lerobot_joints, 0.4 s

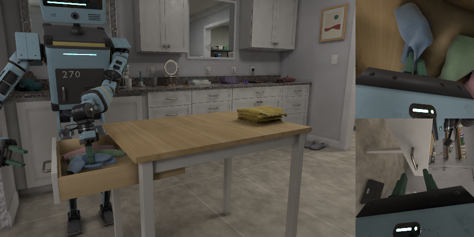R joints 36 39 -26 69 141 -43 -31, 543 -286 698, 64 74 -20, -1 26 96, 42. L joints 86 -18 -80 21 46 -60 144, 618 -41 666, 28 3 -96, -96 -10 -28, 6. Torso joints 406. Base. Camera 1630 -150 1017, -87 45 -18, 46 89 -1
{"right_j1.pos": 36.3, "right_j2.pos": 38.7, "right_j3.pos": -25.9, "right_j4.pos": 69.4, "right_j5.pos": 140.7, "right_j6.pos": -42.6, "right_j7.pos": -31.2, "right_grip.pos": 38, "left_j1.pos": 86.0, "left_j2.pos": -17.8, "left_j3.pos": -79.8, "left_j4.pos": 21.5, "left_j5.pos": 46.5, "left_j6.pos": -59.9, "left_j7.pos": 143.6, "left_grip.pos": 6, "t1.pos": 405.5, "forward.pos": 0.0, "left.pos": 0.0, "turn_left.pos": 0.0}

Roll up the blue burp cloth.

{"right_j1.pos": 36.3, "right_j2.pos": 38.7, "right_j3.pos": -25.9, "right_j4.pos": 69.4, "right_j5.pos": 140.7, "right_j6.pos": -42.6, "right_j7.pos": -31.2, "right_grip.pos": 38, "left_j1.pos": 86.3, "left_j2.pos": -16.5, "left_j3.pos": -79.8, "left_j4.pos": 24.6, "left_j5.pos": 46.3, "left_j6.pos": -61.7, "left_j7.pos": 144.5, "left_grip.pos": 6, "t1.pos": 405.5, "forward.pos": 0.0, "left.pos": 0.1, "turn_left.pos": 0.0}
